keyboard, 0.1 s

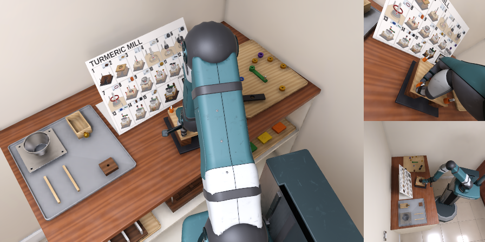R -6 937 697, -1 100 1, -15 -1 99, 3, tips 15 35 124, 16 60 125, 7 45 62. Base. Camera 1029, -1 78 62, 100 1 0

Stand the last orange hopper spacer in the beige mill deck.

> f2 x2
